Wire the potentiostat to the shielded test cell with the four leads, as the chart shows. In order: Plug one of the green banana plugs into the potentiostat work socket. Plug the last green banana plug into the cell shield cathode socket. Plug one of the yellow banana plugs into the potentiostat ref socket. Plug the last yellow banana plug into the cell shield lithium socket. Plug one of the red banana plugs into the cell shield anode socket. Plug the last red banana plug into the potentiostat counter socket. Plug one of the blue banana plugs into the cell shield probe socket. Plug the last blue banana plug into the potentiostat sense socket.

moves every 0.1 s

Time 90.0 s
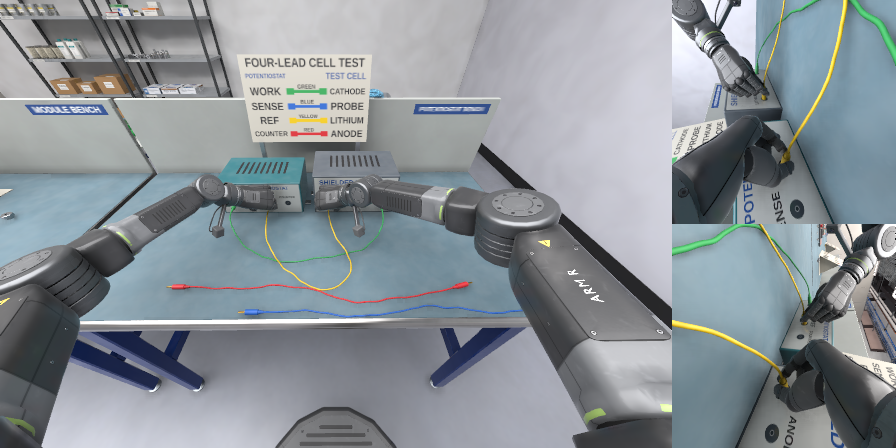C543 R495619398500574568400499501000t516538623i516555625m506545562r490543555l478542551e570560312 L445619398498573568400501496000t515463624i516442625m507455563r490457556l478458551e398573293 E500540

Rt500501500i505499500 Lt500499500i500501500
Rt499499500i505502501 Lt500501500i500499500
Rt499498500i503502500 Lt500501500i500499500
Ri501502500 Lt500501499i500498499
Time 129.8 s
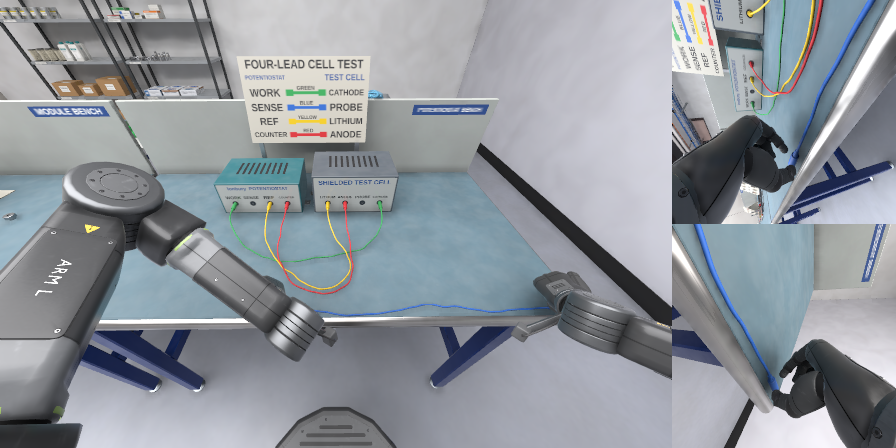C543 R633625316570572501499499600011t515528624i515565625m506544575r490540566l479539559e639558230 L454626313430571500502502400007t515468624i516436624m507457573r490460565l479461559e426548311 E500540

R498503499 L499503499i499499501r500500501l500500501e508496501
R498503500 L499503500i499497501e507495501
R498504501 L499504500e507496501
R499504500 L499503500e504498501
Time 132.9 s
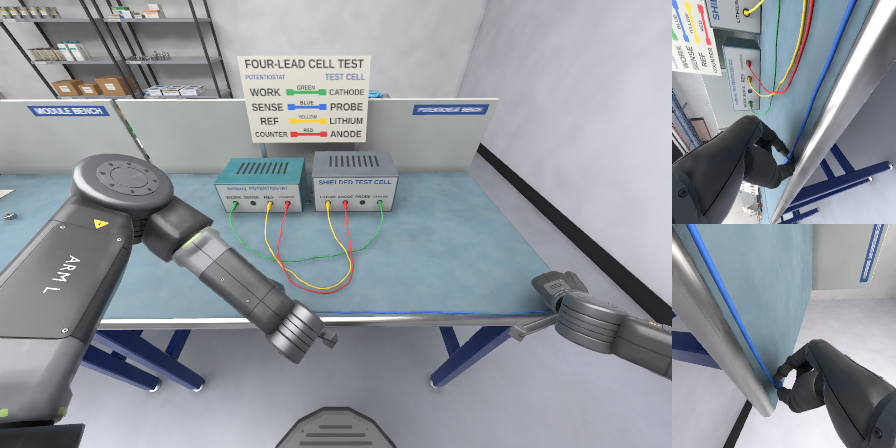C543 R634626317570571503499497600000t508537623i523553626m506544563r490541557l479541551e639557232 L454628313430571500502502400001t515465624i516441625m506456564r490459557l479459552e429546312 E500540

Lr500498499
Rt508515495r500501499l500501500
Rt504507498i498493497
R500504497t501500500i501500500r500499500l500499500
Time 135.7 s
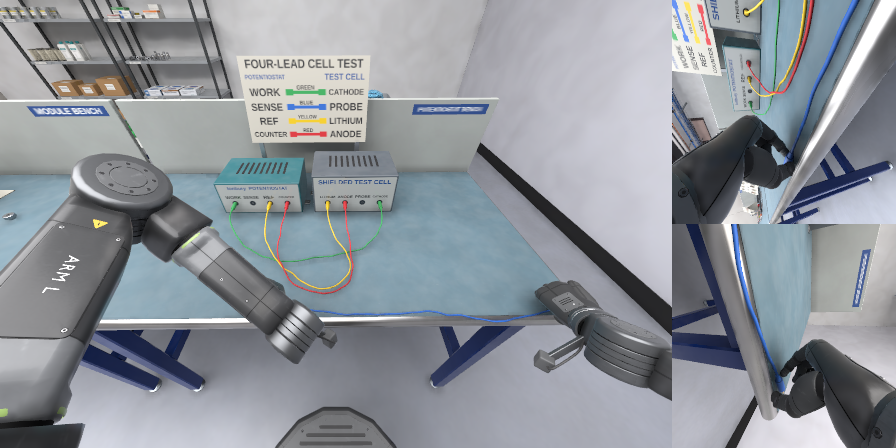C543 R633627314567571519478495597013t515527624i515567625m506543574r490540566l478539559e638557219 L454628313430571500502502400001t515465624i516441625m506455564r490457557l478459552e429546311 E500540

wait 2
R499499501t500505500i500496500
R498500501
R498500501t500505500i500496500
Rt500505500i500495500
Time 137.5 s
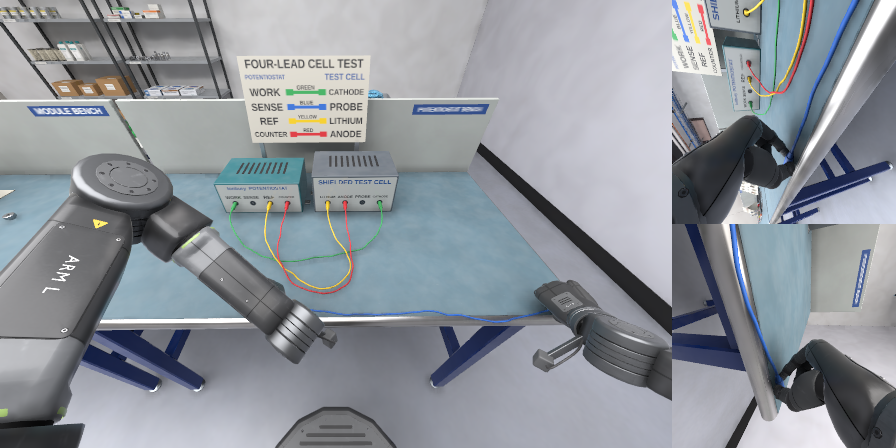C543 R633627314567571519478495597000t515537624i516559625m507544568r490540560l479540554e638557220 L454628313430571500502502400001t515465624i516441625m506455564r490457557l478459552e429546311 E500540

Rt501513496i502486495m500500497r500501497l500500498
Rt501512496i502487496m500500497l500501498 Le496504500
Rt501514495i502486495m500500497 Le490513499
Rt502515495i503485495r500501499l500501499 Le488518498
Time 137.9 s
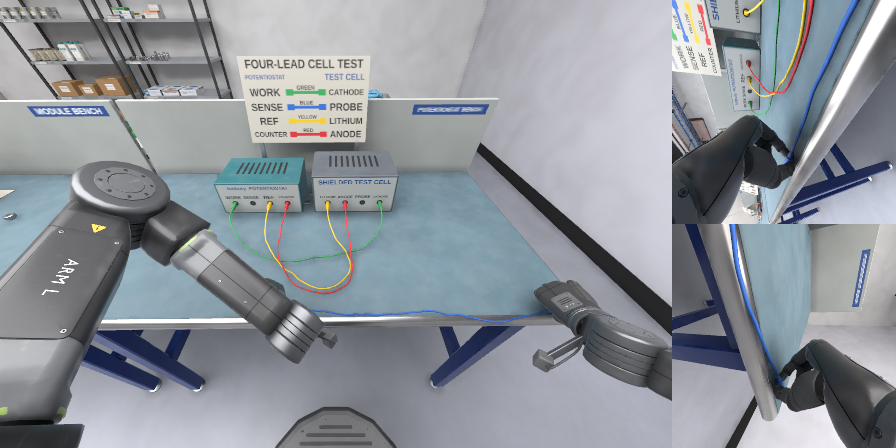C543 R633627314567571519478495597000t515537624i516559625m507544564r490541558l479541552e638557220 L454628313430572500502502400001t515464624i516441625m506455564r490457557l478459552e427548311 E500540

R499494502499500500500m500501498l500501499 L500495501t502493498
R498482505497499500500i503485494r499501499 L503486504500502500500t502491497i501508497e500485500
R496472510496497499500t501512496i501487495r499501499 L504478508500504500500t501493498i501506498e504469499
R494471513497497499500t501507498i500492497 L501477510500506500500e504463496
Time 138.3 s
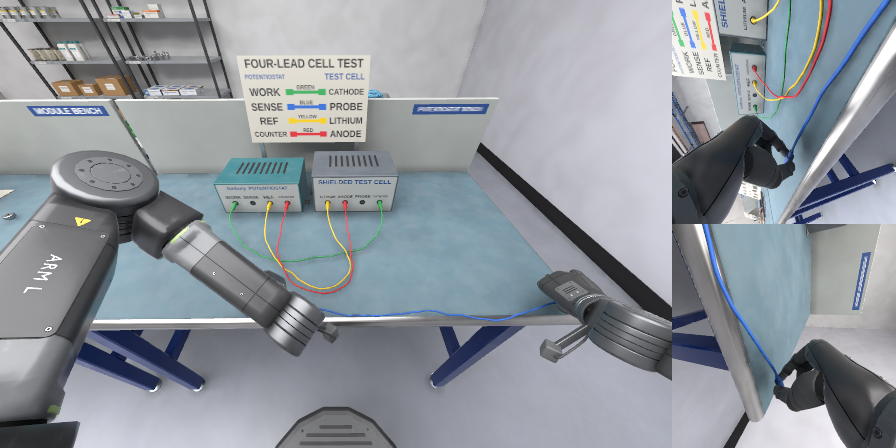C543 R632620317567572518475499597000t515537624i516559625m507545563r490542556l478541551e638557219 L455622315430571503498502400001t516464624i516441625m506455564r490457557l478459552e426544310 E500540

R492472516499496500500t501506498i500494498r500501499e501500504 L498478512500507500500e498464493
R492473519500496500500m500500501r500501500e501499509 L496478514500507500500t501494498e491469491
R491473521500496500500l500500501 L495478516500506500500e486475490
R488474523500497500500r500500501 L494478518500506499500e482477488
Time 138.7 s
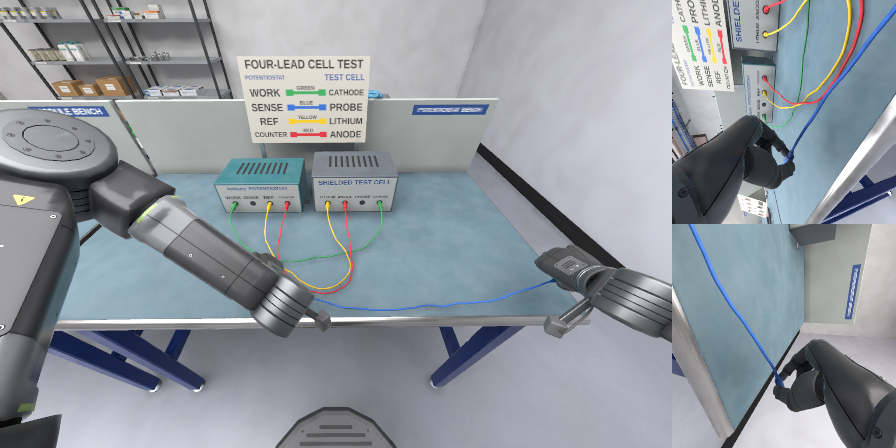C543 R629609325566572521470499595001t515536624i516560625m507545564r490543556l478542551e639557223 L454613322431571509488502401001t516464624i516441625m506455564r490457557l478459552e423532307 E500540

R487475525500497500500 L494478520500507499500e478484487
R486476526500496500500 L494478521500507500500e477488487
R486478526501496499500 L493480521500507500500t501493498i501507498r500500501e479488486
R486481525501496499500 L492480520500507500500t500494498i500506498
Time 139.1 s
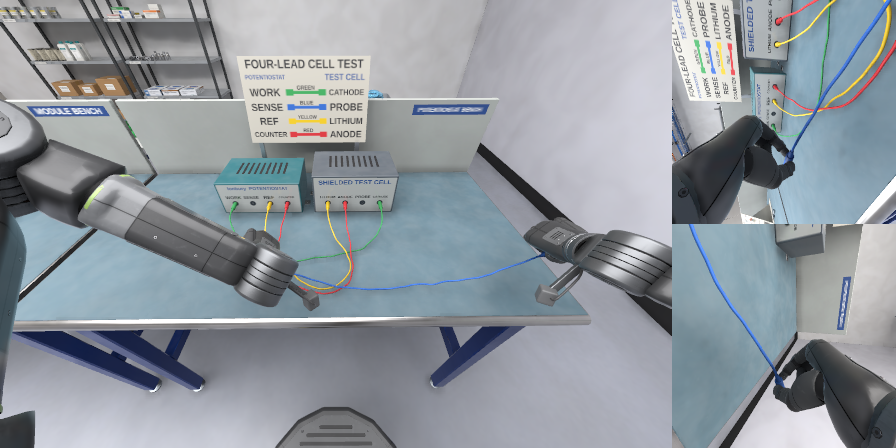C543 R623600336565572525465499594001t515536624i516560625m507545564r490542557l478542552e639555233 L452604330432572516478502402001t516464624i516441625m506455564r490457557l478459552e414525301 E500540

R485484525500496500500 L492481520500507500500
R484486525500496500500 L492483520500507500500
R484489524500496500500 L491486520500507500500e477503488
R485492522501496500500 L491489519500507500500t501493498i501507498e476508489
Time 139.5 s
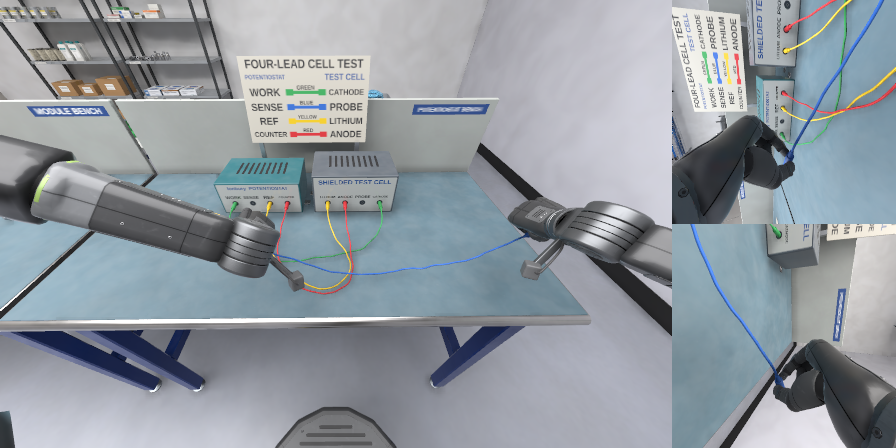C543 R617595347563572528460500592001t515536624i516560625m507545564r490542557l478542552e638553245 L448598339434572523469501405001t515464624i516441625m506455564r490457557l478459552e405522295 E500540

R484495519501495500500 L491491519501507499500
R482498516500492500500 L493494518501507500500i501506498
R481499515500490500500 L494496516500508500500t500494498
R478500514500490500500 L494498515500509500500e481510491
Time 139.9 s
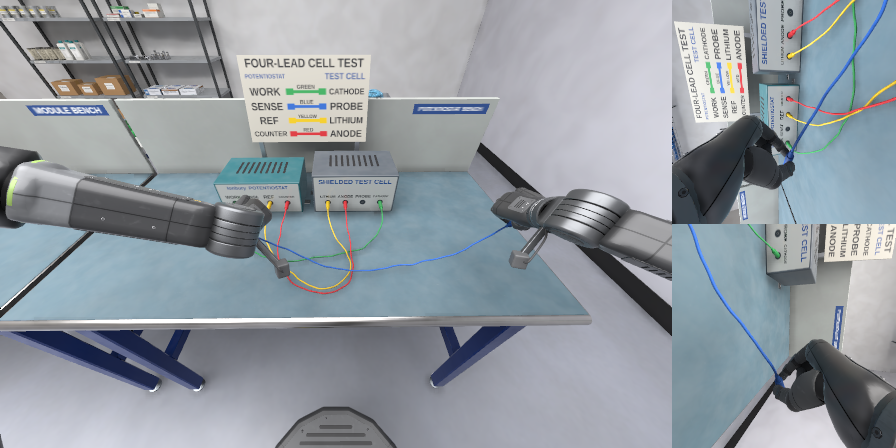C543 R609595354560572536449499586001t515536624i516560625m507545564r490542557l478542552e637552252 L446595347437572530458501409001t515464624i516441625m506455564r490457557l478459552e399524291 E500540

R476500513500490500500 L493499513501510499500e480515490
R472500513500490500500 L492501513501510499500e481511489
R471500512501490500500 L492502512500511500500e484508489
R471500511501490500500 L493501512500511500500e485508489
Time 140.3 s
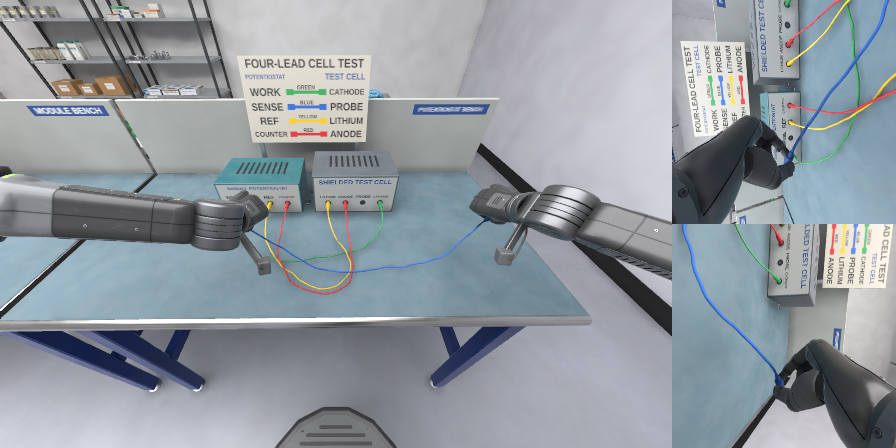C543 R598595360554572544437499578001t515536624i516560625m507545564r490542557l478542552e635552258 L444596353442572539445501417002t515465624i516441625m506455564r490457557l478459552e392529287 E500540

R471501510500489500500 L494501512500510500500t501493498e484514490
R470501511500489501500 L494502511500510500500i501506499r500500499e486516491
R469501511500490501500 L494503511500511499500
R468501510500490500500 L493502511501511499500
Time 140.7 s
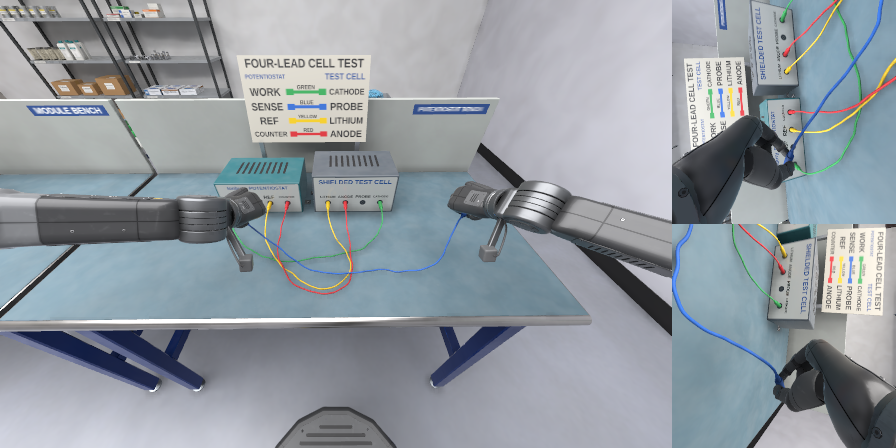C543 R585596365546572551426499568001t515536624i516560625m507545564r490542557l478542552e632551265 L442597359449572547433501426001t515464624i516441626m506455564r490458557l478459552e386534283 E500540

R468502510500490500500 L493503510501510500500i501507497
R468502511500490500500 L494504509500510500500t501494499i501507498
R469502511501490500500 L494504510500510500500e492510493
R470502510501490500500e489496518 L494504510500510500500e490513492
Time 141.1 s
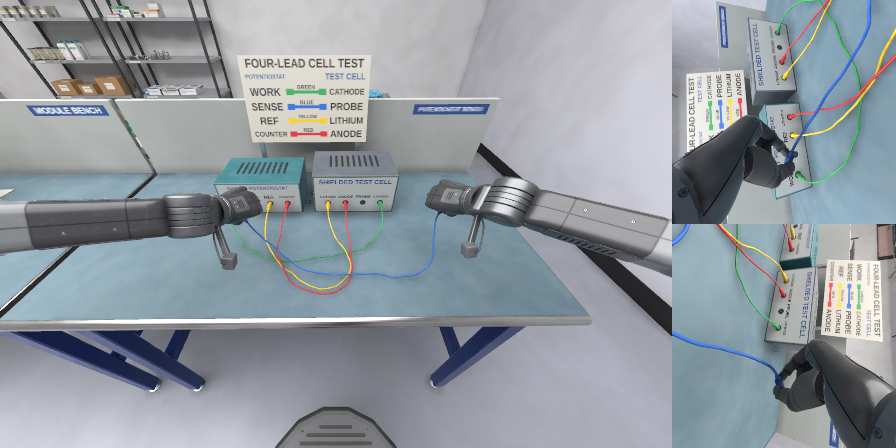C543 R572598370539572558417499556001t515536624i516560625m507545564r490542557l478542552e628551274 L439599363456571554423501436001t515464624i516441626m506455564r490458557l478459552e382537279 E500540

R470502509500490501500 L494504510500511499500e493508493
R471502509500490501500 L494504510500511499500
R472504508500489500500 L494505510500510500500t500494498
R471503508500489500500 L494505511501510500500
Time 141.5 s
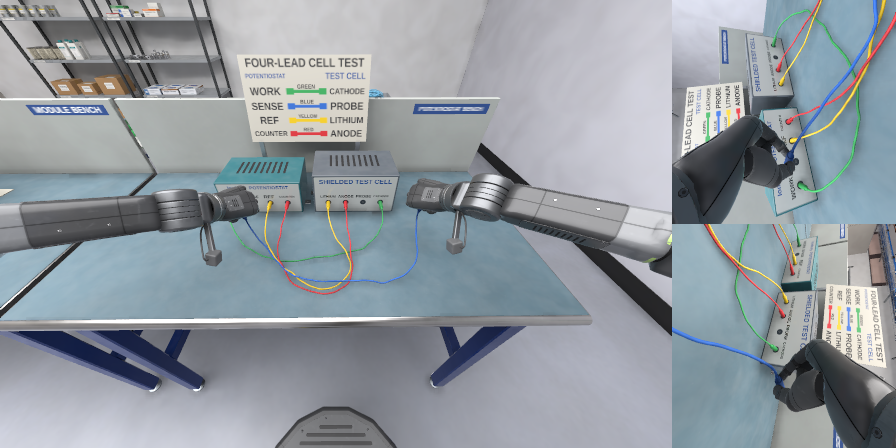C543 R559599375529572563410499543001t515536624i516560625m507545564r490542557l478542552e623550281 L437602368465572560414501449001t515464624i516441626m506455564r490458557l478459552e380538277 E500540

R469504509500490500500 L494506512500511500500m500501501e499504500
R468505509500490500500 L493506512500510500500e500503501
R469505508501490500500 L493506513500510500500t501493498e503500504
R470506508501490501500 L494507512500511500500t501494498e507493507
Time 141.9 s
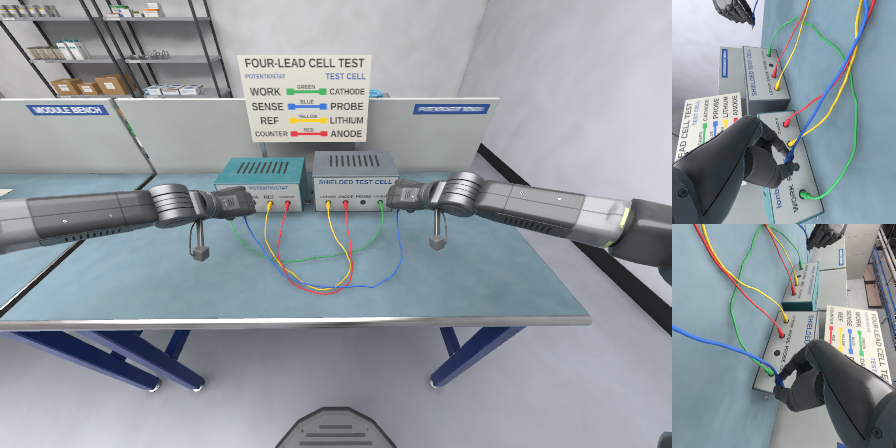C543 R546602379520572567404499530001t515536624i516560625m507545564r490542557l478542552e616550289 L435605374475572565407501463001t515464624i516441626m506456565r490458557l478459552e381539278 E500540

R475506507500491501500 L498506511500510499500e511484509
R482505505500493500500 L499504508500508499500e516480513
R487503504501494500500 L497502507501505500500
R489503503500495500500e495500505 L495501508501502501500e505500506
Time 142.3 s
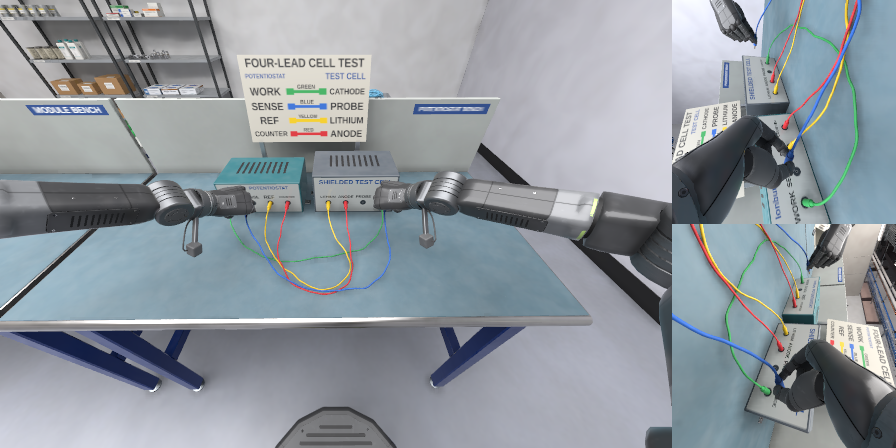C543 R538605381513572568402499520001t515536624i516560625m507545564r490542557l478542552e611550293 L434607378482571568404502472001t515464624i516441626m506456565r490458557l478459552e386532282 E500540

R489503503500495501500e491498507 L497502506500503501500e494521500
R487505505500494500500 L498506507499507500500
R484510508500493500500 L496510511500509500500i501508497e490548499
R483511512500492500500 L492511515501510500500
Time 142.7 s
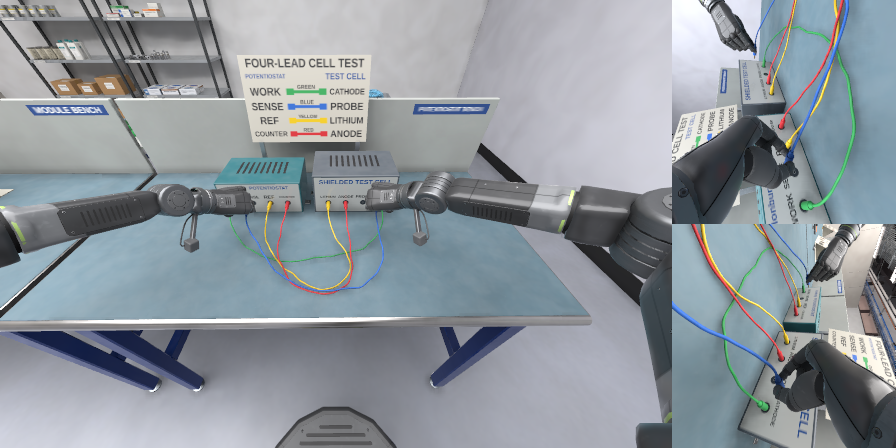C543 R531608385506572569401499510001t515536624i516560625m507545564r490542557l478542552e606549297 L432610383488572568402501481001t515464624i516441626m506456565r490458557l478459552e382546282 E500540

R484517514500492500500 L494513516501511500500i501506498m500499499
R486521516500493500500 L494517516500511500500t501493498i501506498
R487523517500493500500 L495516517501510500500t501494498
R491518513501494501500 L496512513501508500500
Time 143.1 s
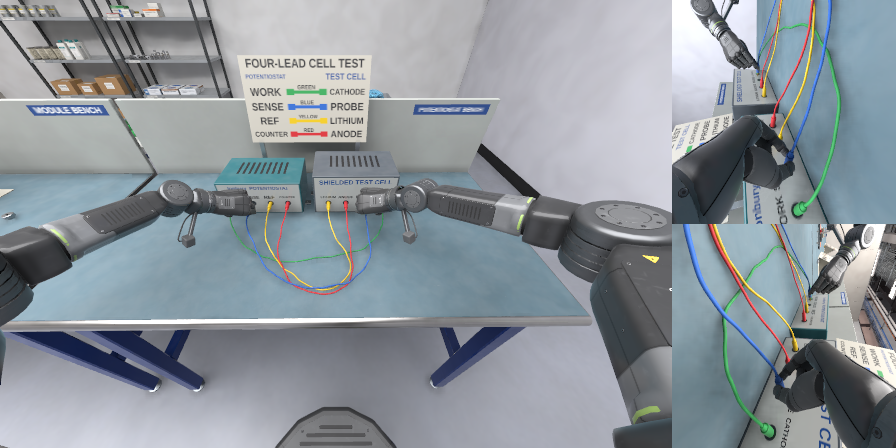C543 R525617392499573569400499500001t515536624i516560625m507545564r490542557l478542552e598558303 L430618390498572570400502496001t516464624i516441625m506455564r490458557l478459552e386562285 E500540

Rt500508497i501491497 L498505505
R500499499t500506498i501493498 L501499500
hold
hold
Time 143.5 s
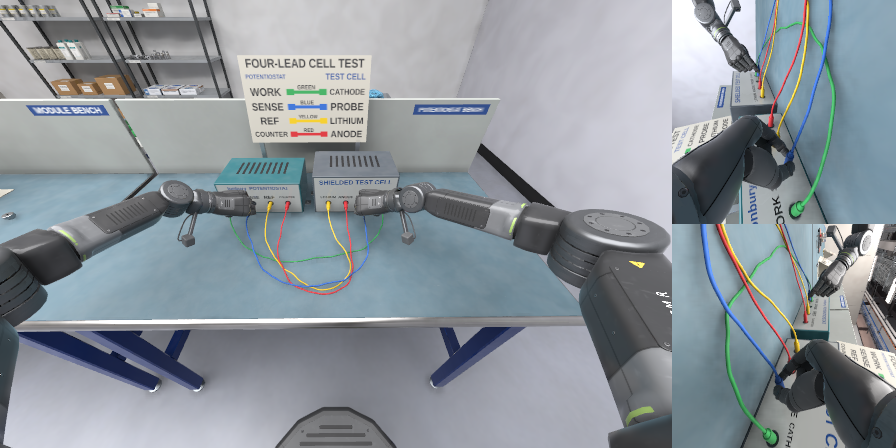C543 R524618392498572569400498498001t515536624i516559625m507545564r490542557l478542552e597562303 L430619391500571570400502498001t516464624i516441625m506455564r490458557l478459552e387564287 E500540

hold
hold
hold
hold
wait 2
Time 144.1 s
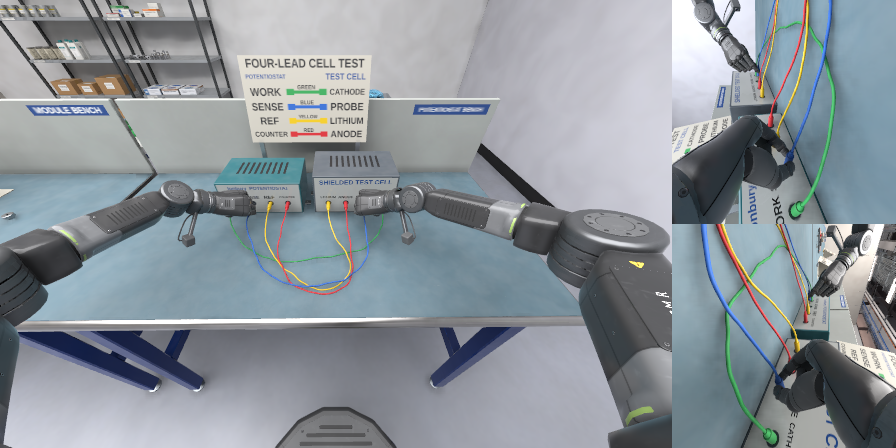C543 R524618392498572569400498499001t515536624i516560625m507545564r490542557l478542552e597562303 L430619391500572570400502498001t516464624i516441625m506455564r490458557l478459552e387564286 E500540

R502499498 L501498498
L502497498
R502498498
hold
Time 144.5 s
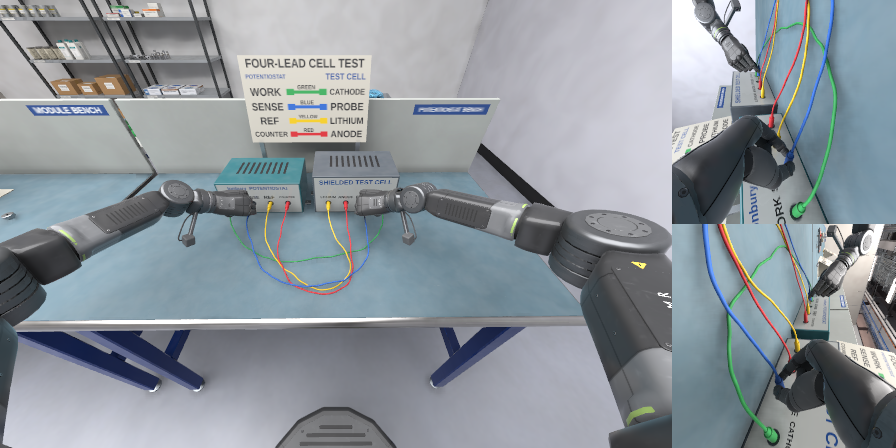C543 R525618392498572569400498499001t515536624i516560625m507545564r490542557l478542552e597562303 L430618391500571570400502498001t516464624i516441625m506455564r490458557l478459552e387564286 E500540

hold
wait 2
R501498500499500500500 L501498500499501500500
R501498501499499500500
R501498502 L501498501500501500500
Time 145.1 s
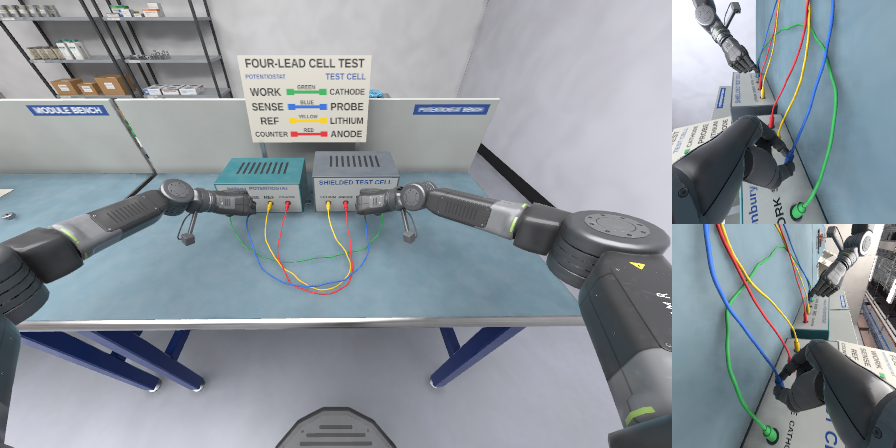C543 R525618393497573569400498498001t515536624i516560625m507545564r490542557l478542552e597562303 L430618391500572569400502499001t516464624i516441625m506455564r490458557l478459552e387564287 E500540

R501498501500499500500 L500498502500502501500
R501498501 L501498501499502501500
R501498502 L501498501499501500500
L500498501
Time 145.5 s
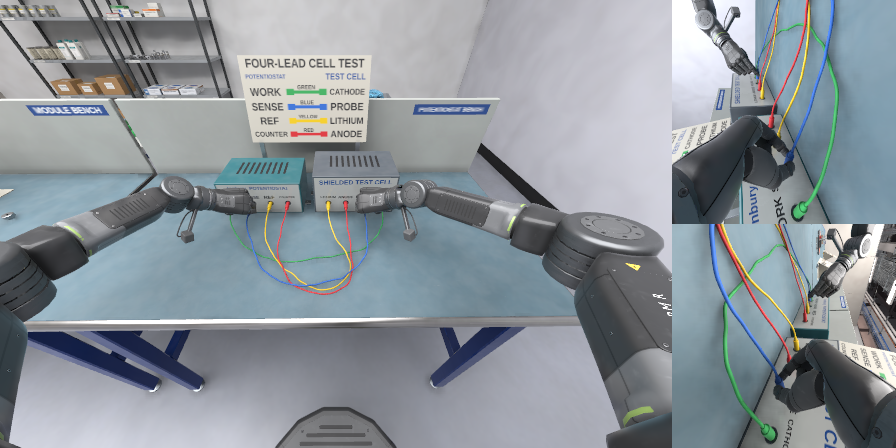C543 R525617394497573569400498497001t515536624i516560625m507545564r490542557l478542552e596563303 L430618392502573568400501501001t516464624i516441625m506455564r490458557l478459552e389564288 E500540

R500499501 L500498502500501500500
R501499502 L501498502
R501499502 L501499502
R501498502 L502499502
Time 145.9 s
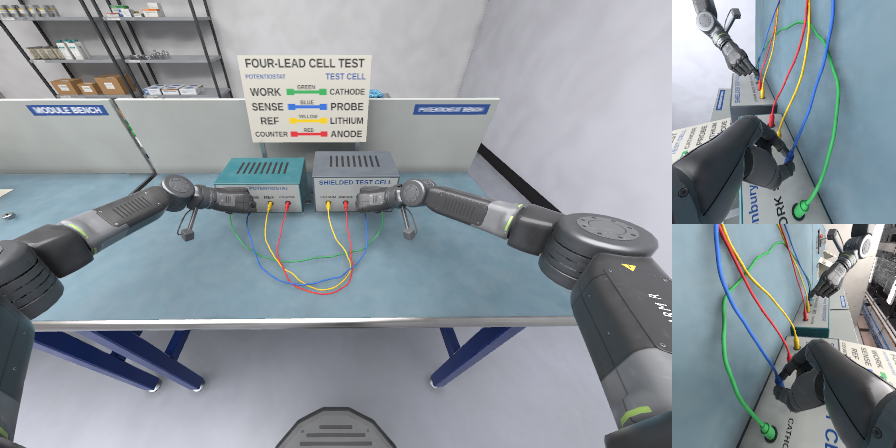C543 R525618395497573569400498497001t515536624i516560625m507545564r490542557l478542552e595564303 L430618393502573568400501502001t516464624i516441625m506455564r490458557l478459552e390565289 E500540

R501498502 L501499502
R501499502 L501498502
R501500501 L501498503
R501499502 L501498503
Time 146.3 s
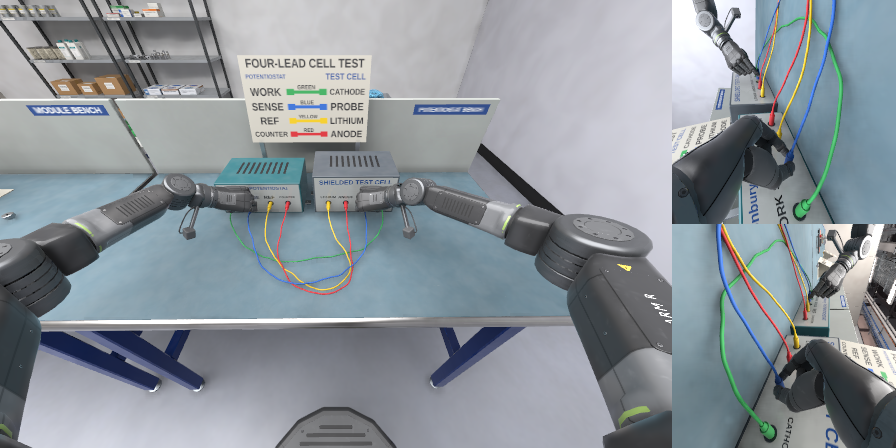C543 R525618396497573568400498497001t515536624i516559625m507545564r490542557l478542552e595565304 L430618395502573568400501502001t516464624i516441625m506455564r490458557l478459552e391565290 E500540

R501499502 L501499503
Rt501508498i502491497
Rt501509498i502490497r500501499 Lt500493498m500501501
Rt501511497i502488496l501500499 L500498500t499492498i501508498m500501500
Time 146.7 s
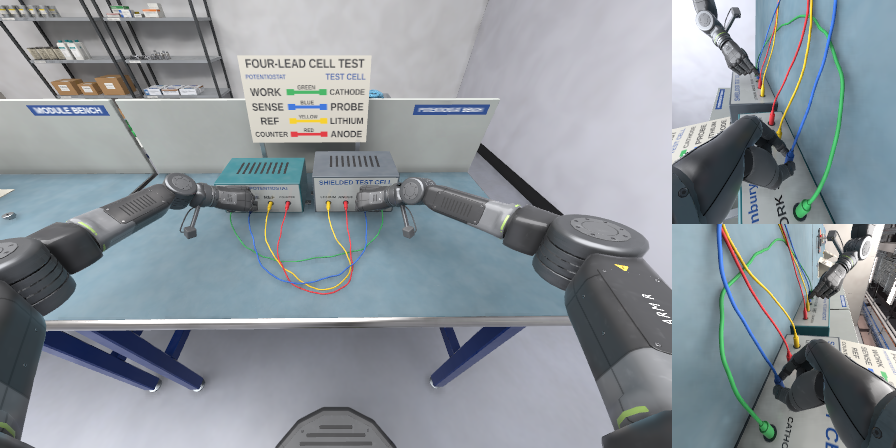C543 R525618397497573569400498497001t516536624i516559625m507545564r490543557l478542552e594565304 L430618395502573568400501502001t516464624i516441625m506455564r490458557l478459552e392566291 E500540

Rt500513496i501487496m500500499 Lt499490497i501510497m500500499
Rt501514495i502486495l500500499 Lt500489496i502512496l500499499
Rt500515495i502485495 Lt500487496i502513495
Rt501515495 Lt500486495i502515494r500499499
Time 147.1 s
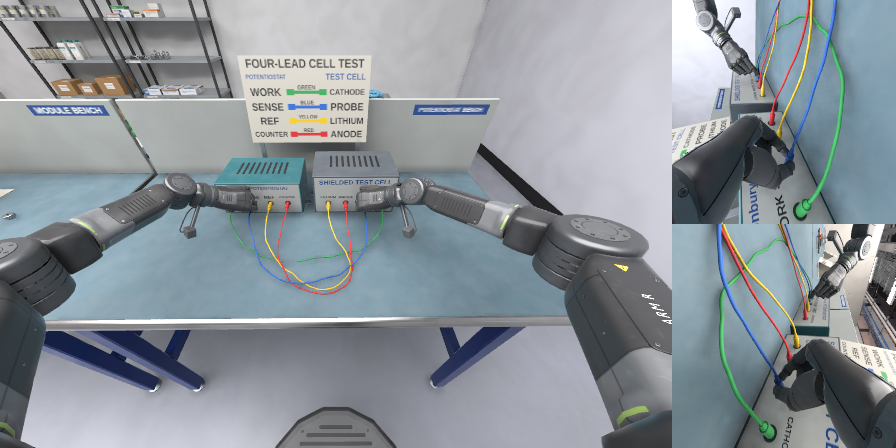C543 R525618397497573568400498497000t516537624i516559625m507545563r490543556l478542551e594565304 L430618395502573568400501502000t516464624i516442625m506455563r490457557l478458551e392565291 E500540

hold
Rt501512496i502488496 Lt500489496i502512496
Rt500505499i501495499 Lt500496499i501504499
Rt500499500i500501500 Lt500501500i500499500r500501500
Rt500499500i500501500 Lt500501500i500499500
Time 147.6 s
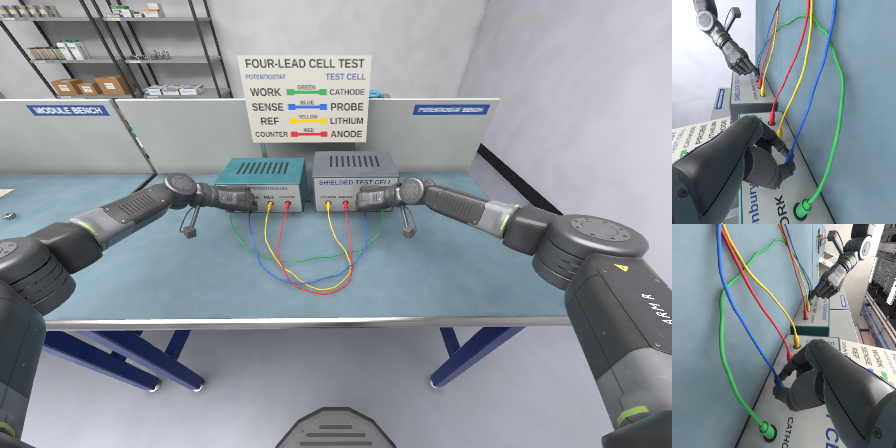C543 R525618397497573568400498497001t516536625i516560626m507545563r490543556l478541551e594565304 L430618395502573568400501502002t516465624i516441626m506455563r490457556l478458551e392565291 E500540

Rt500498500i500502500 Lt500502500i500498500
Rt500498500i500502500 Lt500502500i500498500
Rt500495500i499504500m500500501r500499501l500500501 Lt500503500i500497500
Rm500499505r500498503l501499504 Lm500500501r500500501l500501501
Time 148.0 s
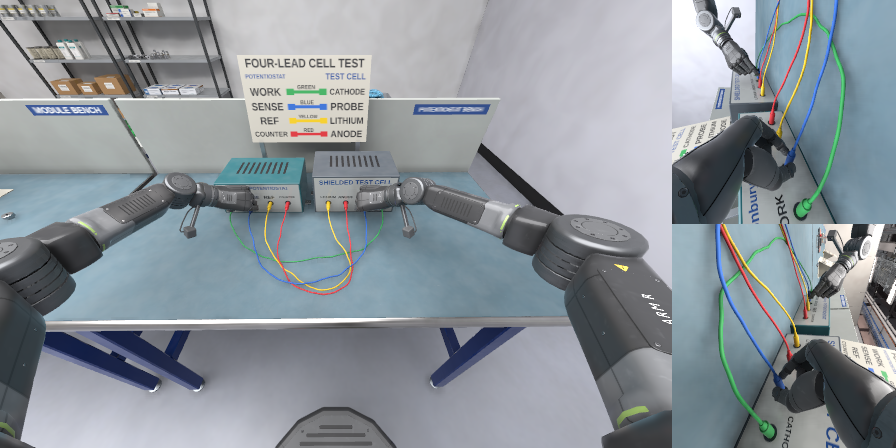C543 R525618397497573569400498497006t516533625i516563626m507545563r490543556l478541551e594565304 L430618395502573568400501502006t516467624i516438626m506455563r490458556l478458551e392565291 E500540

Rm500499504r500497504l500499503 Lt499503500i499498500m500502504r500501502l500502504
Rm499499507r500499506l501498505 Li499498500m500501507r500502506l500501503
Rr500499505l500500503 Lm500500505r500501504l501501505
R500499499t499499500m500501504r500500504l500501503 Lt500501501m500500503
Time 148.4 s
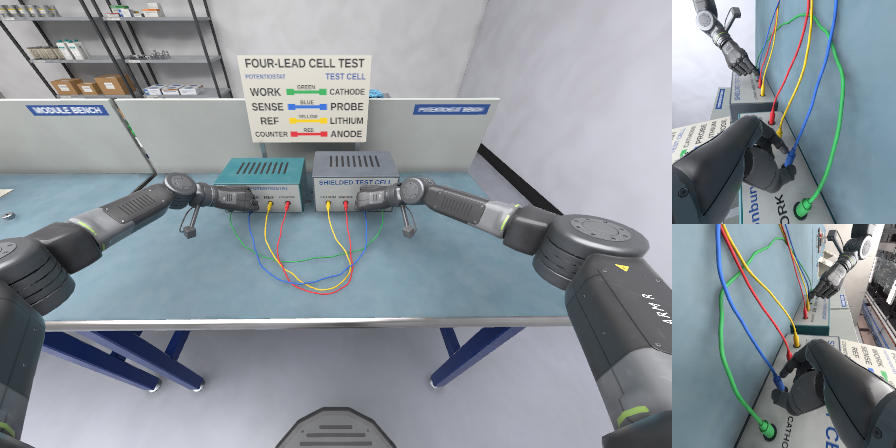C543 R525618397497573569400498497009t516530625i515565626m506543570r490540563l478540556e594565304 L430618395502573568400501502009t515470624i515435626m506456569r490459561l478460555e392565291 E500540

R500500499m500500502l500500502 L500500498m500500502r500500502l500500503
R499501499m500500502r500500502 L500501498t500501500m500500502l500500502
R499502498m500500502 L500501498m500500502r500500502
Rm500500502l501500501 L500500498m500500502r500500502
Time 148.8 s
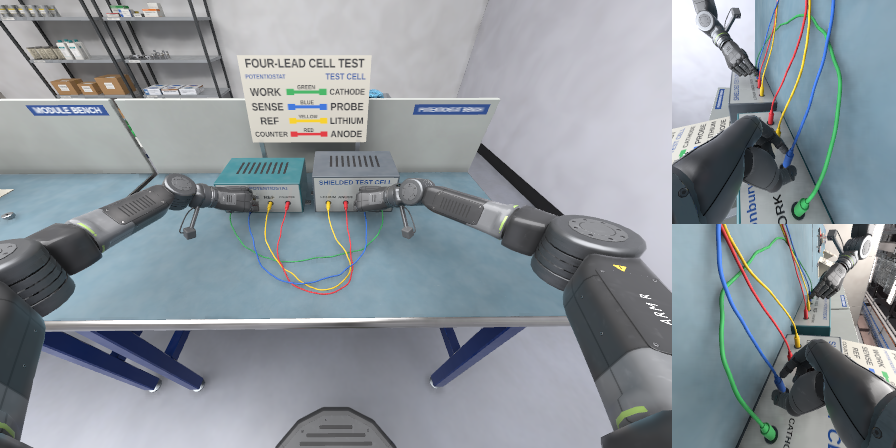C543 R525619397497573569400498497010t515529625i515565626m506543573r490540566l478540558e594566304 L430619395502573568400501502010t515471624i515435626m506457571r490459563l478460558e392566291 E500540

Rl501500501 Lm500500502l500500501
Lm500500502r500500502
Rl500499501 Lm500500502l500501501
Ll501501501
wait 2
Rt500505500i501493500 L502499499t500496500i501506500
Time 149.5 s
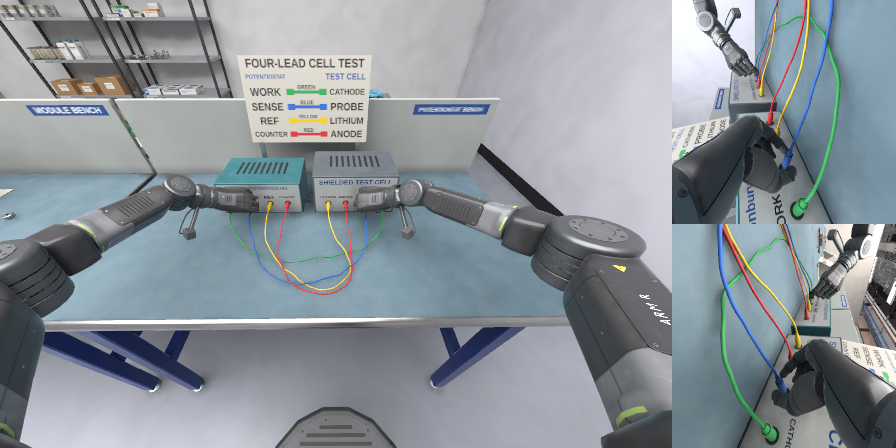C543 R525619396497573569400498497010t515529625i515565626m506543574r490540566l478539560e594566304 L430619395502573568400501502010t515471624i515435626m507457574r490459566l479461560e392566291 E500540

L503500499
Rt500505500i501493500 Lt500496500i501506500
Rt500505500i501493500 Lt499496500i500506500
Rt500503499i500495499 Li500506500
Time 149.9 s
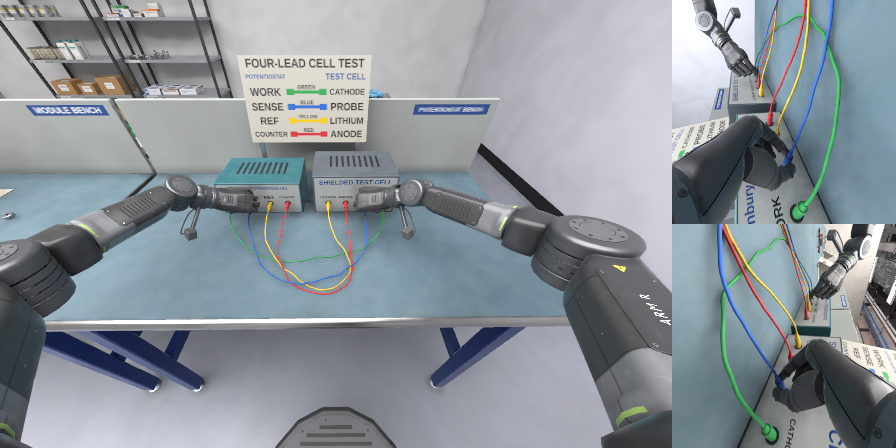C543 R525619396497573569400498497002t515534625i516558627m506543574r490540566l478539560e594566304 L430619395502573568400501502003t515467624i516442626m507457574r490459566l479461560e392566291 E500540

Rt501510496i502488495m500500498r500500498l500501498 Lt500498499i500504498
Rt502518493i503482492m500500497r500500497l501500497 Lt501490496i502511495m500500498r500500498l500500498
Rt503521492i504481491m500500497r500500497l501501497 Lt502482493i503517492m500500497r500500497l500500497
Ri504481492m500500497r500500497l501501497 Lt502480493i503518492m500500497l501500497
